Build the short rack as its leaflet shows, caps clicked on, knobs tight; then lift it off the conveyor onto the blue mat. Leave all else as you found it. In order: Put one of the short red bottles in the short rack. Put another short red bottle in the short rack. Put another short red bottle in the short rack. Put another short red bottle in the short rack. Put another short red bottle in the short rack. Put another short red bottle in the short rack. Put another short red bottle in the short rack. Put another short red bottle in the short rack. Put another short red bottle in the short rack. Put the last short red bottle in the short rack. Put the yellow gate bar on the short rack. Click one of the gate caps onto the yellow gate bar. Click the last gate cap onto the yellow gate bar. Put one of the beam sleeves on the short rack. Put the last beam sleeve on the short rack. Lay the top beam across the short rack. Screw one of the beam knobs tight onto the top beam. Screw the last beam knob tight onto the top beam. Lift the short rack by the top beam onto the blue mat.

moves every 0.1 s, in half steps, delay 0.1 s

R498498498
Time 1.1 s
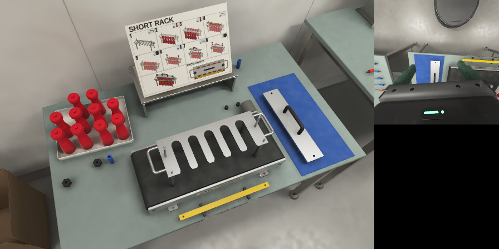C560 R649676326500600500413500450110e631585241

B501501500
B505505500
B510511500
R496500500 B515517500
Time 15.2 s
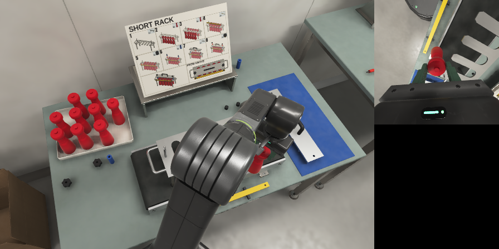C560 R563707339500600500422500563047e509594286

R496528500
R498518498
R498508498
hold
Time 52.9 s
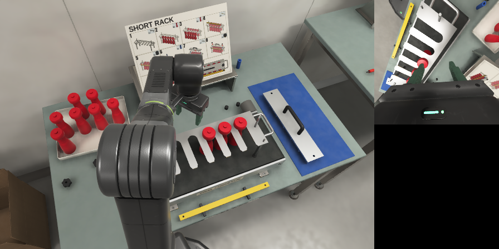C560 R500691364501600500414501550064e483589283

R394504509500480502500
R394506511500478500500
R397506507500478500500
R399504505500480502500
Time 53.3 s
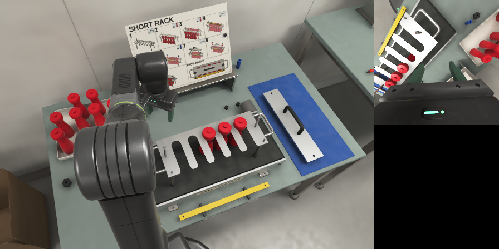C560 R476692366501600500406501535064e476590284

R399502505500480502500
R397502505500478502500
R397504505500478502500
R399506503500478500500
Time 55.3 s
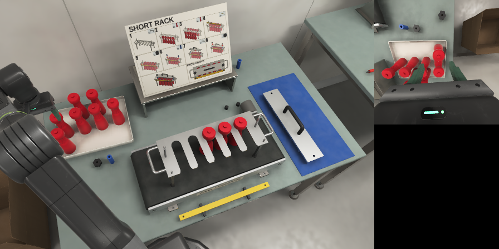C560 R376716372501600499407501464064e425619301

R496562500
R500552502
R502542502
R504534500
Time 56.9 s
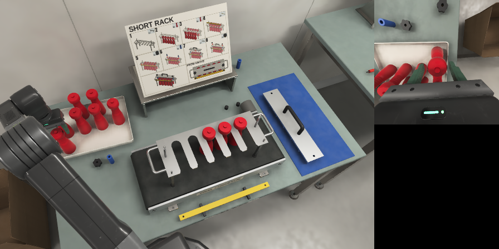C560 R375739372500600500406500465064e418630307

R504498498
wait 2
R502498498500500500460
R502498498500500500460
R502498498502500500460
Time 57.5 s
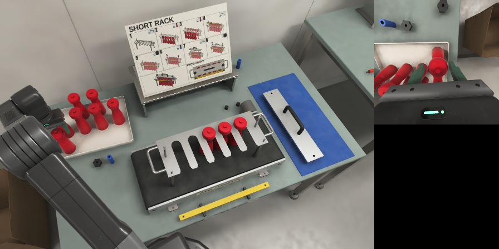C560 R376739372500600500406500465064e418630307

hold
R502498500500500500460
R502498500500500500490
R502498500500500500490
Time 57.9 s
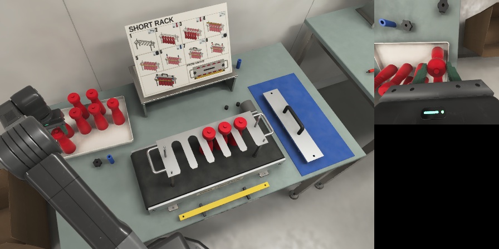C560 R376739372501600500406501465048e418629307

R500498498500500502490
hold
R502498498500500500500
hold
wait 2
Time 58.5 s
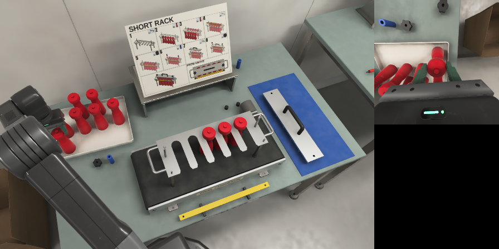C560 R376739372500600500406500465048e419629307

R502486498
R504472498
R503452494
R501436492
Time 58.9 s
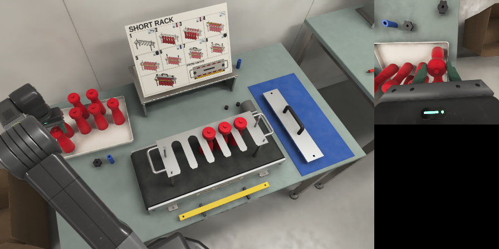C560 R376735371500600500406500465048e419628306

R501414492
R503400492
R503396488
R503396488
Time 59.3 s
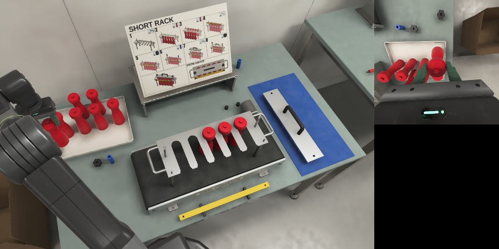C560 R376716370500600500406500465048e424620301

R503396488
R503396488
R513396489
R527398489
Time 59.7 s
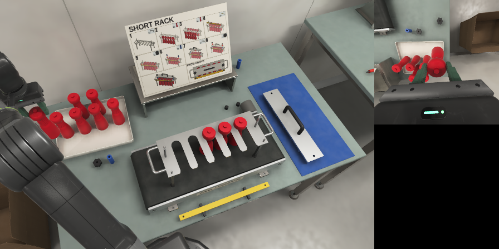C560 R377693367500600500406500465048e429612295

R540402482
R551408475500502500500
R562422470500506500500
R572438469498512500500
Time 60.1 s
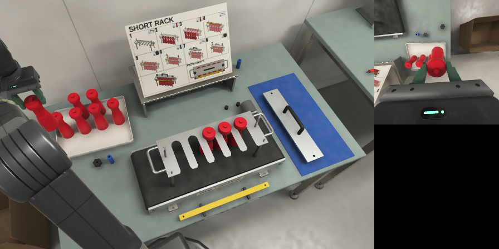C560 R386672363500600501406500466048e437603289

R582454467498522500500
R592464466500528498500
R596476464500528498500
R598488464500526500500
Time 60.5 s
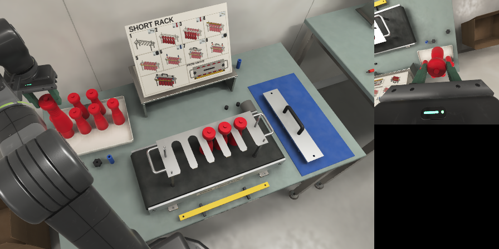C560 R404663356500600500402500482048e450593279

R604496467500524500500
R608498469500522500500
R606498469500520498500
R600498468500520498500
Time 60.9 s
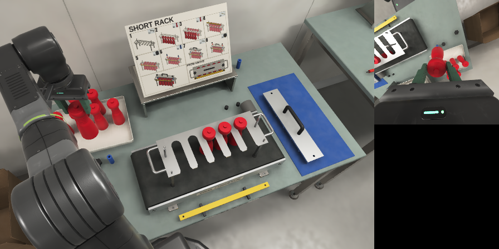C560 R427663350499600500400499500048e464586269

R598500468500522498500
R598502466500522500500
R600498466500520500500
R600494465498520498500
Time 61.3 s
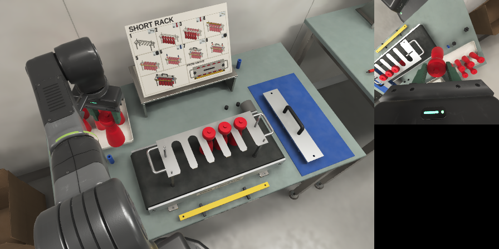C560 R449663343499600500401499516048e474583258

R600494466498520498500
R598494466500522498500
R600494466500522498500
R602496467500520498500
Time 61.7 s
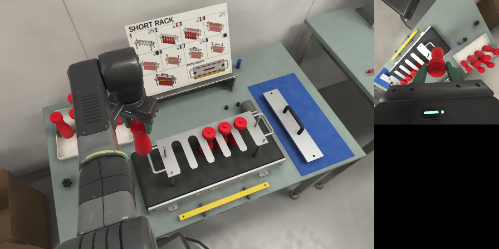C560 R471662336500600500405500532048e481582248

R600498466500520500500
R598498464500522500500
R600498465498522498500
R602500467498522498500
